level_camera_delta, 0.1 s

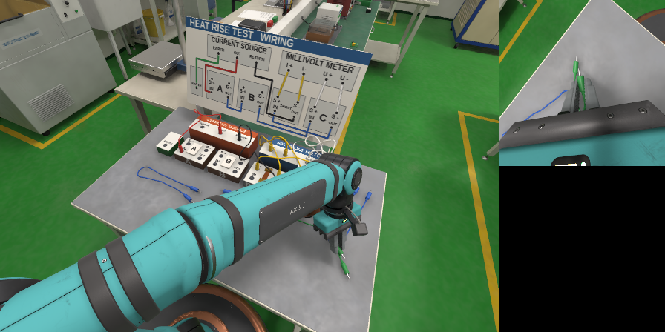R 242 608 243, 19 91 -36, -88 0 -47, 12. Camera 1484, 1 76 65, 100 -2 0

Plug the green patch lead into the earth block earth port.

R481478505501509501489
